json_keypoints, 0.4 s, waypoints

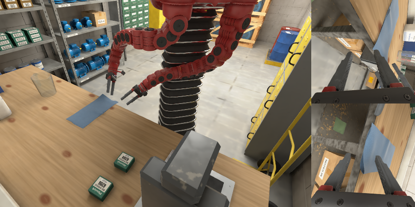R -35 -568 922, 73 -21 -65, 58 -29 76, 58. L 53 -468 895, 8 -82 -57, 6 -56 82, 50. Camera 976 -476 1583, -77 19 -62, 22 98 2
{"right": {"points": [-123.2, -542.6, 999.0, -57.8, -556.6, 892.1, -12.5, -579.5, 951.2]}, "left": {"points": [43.5, -370.0, 963.4, 54.9, -488.2, 924.3, 51.0, -448.5, 866.4]}}

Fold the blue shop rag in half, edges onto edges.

{"right": {"points": [-106.5, -558.9, 980.3, -40.7, -586.5, 875.7, 4.1, -605.7, 940.2]}, "left": {"points": [48.2, -419.9, 966.7, 58.6, -537.8, 926.4, 55.0, -497.5, 868.9]}}
